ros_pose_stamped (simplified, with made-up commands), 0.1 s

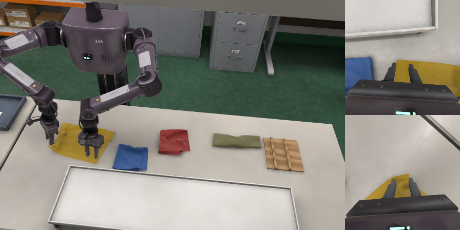R 424 -201 860, 14 -15 -98, -73 -68 0, 33. L 488 31 854, 21 -4 -98, -17 -98 0, 34. Base. Camera 1401 468 2130, -69 -4 -72, -9 100 3
right_pose: {position: {x: 0.4242, y: -0.2012, z: 0.8597}, orientation: {x: 0.912, y: -0.398, z: 0.096, w: 0.042}}
right_gripper: {position: 0.0334}
left_pose: {position: {x: 0.4881, y: 0.0313, z: 0.8545}, orientation: {x: 0.991, y: -0.087, z: 0.105, w: 0.010}}
left_gripper: {position: 0.0337}
base: {forward: 0.0000, left: 0.0000, turn_left: 0.000}

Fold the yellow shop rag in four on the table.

right_pose: {position: {x: 0.4243, y: -0.2015, z: 0.8583}, orientation: {x: 0.912, y: -0.396, z: 0.095, w: 0.042}}
left_pose: {position: {x: 0.4881, y: 0.0310, z: 0.8530}, orientation: {x: 0.991, y: -0.087, z: 0.105, w: 0.010}}
